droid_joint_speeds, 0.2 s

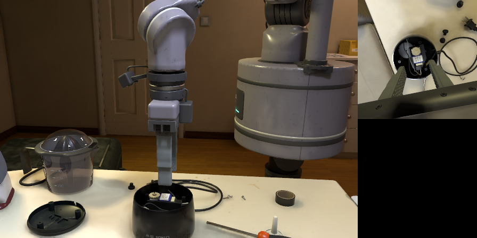R joints -58 62 72 -14 54 -134, 337 483 864, 0 0 -100, -4 -100 0, 51. Torso joints 188. Camera 268 1045 1127, 8 -96 -27, -100 -9 1

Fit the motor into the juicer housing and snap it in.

[0.00, -0.25, 0.04, -0.08, 0.26, -0.08, 0.45, 0.000]
